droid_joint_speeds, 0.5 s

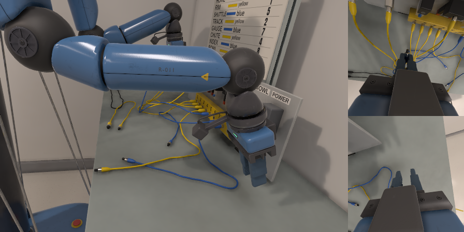R joints 3 18 77 5 -73 -12, 632 -224 104, 38 6 -92, 16 -99 0, 25. L joints 19 6 113 1 -108 -3, 470 348 198, 18 5 -98, 27 -96 0, 10. Torso joints 789. Base. Camera 430 -582 362, 6 92 -38, 99 -1 12

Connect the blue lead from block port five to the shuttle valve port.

[0.00, -0.01, 0.01, 0.00, 0.00, 0.00, 0.73, -0.10, 0.31, -0.44, -0.02, 0.11, 0.03, 1.00, 0.000, 0.000, 0.000, 0.000]
